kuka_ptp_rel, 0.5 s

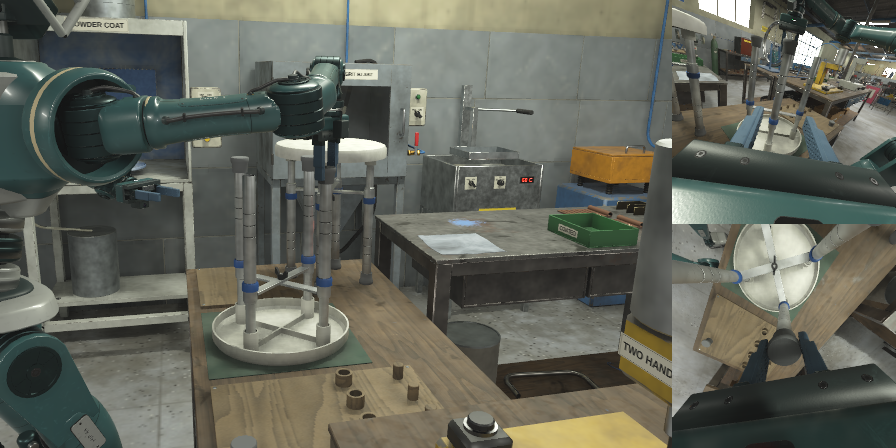R joints 99 50 -87 82 -86 100 -65, 520 -315 395, 0 0 -100, 99 12 0, 40. L joints 68 59 -101 90 12 54 -128, 457 144 293, 12 -99 0, -99 -12 0, 56. Torso joints 446. Base. Camera -476 -1082 607, 78 58 -25, 60 -80 2

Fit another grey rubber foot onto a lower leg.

R: PTP_REL {A1 -0.27, A2 0.03, A3 -0.03, A4 0.03, A5 -0.12, A6 -0.25, A7 -0.02}
R: GRIP(1.2)
L: PTP_REL {A1 0.06, A2 -0.03, A3 -0.01, A4 -0.01, A5 -0.01, A6 -0.04, A7 0.08}
